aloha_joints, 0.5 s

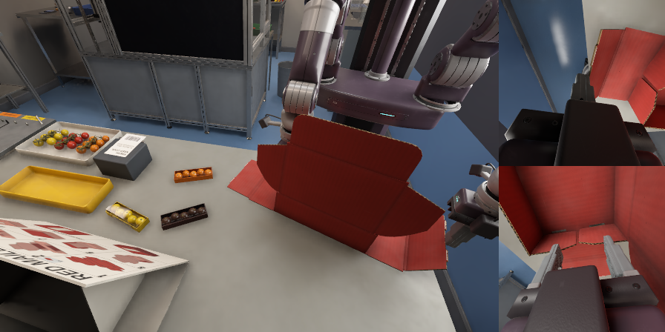R joints -8 34 18 91 0 36 -82, 482 -128 86, 1 0 -100, 100 -1 1, 70. L joints 10 34 22 86 0 37 -12, 484 265 76, -1 0 -100, -3 -100 0, 0. Torso joints 733. Base. Camera 927 -4 527, -64 -36 -68, -49 87 0
[0.175, 0.602, 0.392, 1.505, 0.000, 0.649, -0.205, 0.00, -0.141, 0.593, 0.322, 1.594, 0.005, 0.620, -1.427, 0.74, 0.733, 0.000, 0.000, 0.000]

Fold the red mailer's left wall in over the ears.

[0.433, 0.776, 0.442, 1.359, 0.554, 0.715, -0.899, 0.00, -0.138, 0.614, 0.323, 1.581, 0.010, 0.630, -1.437, 0.74, 0.733, 0.000, 0.000, 0.000]
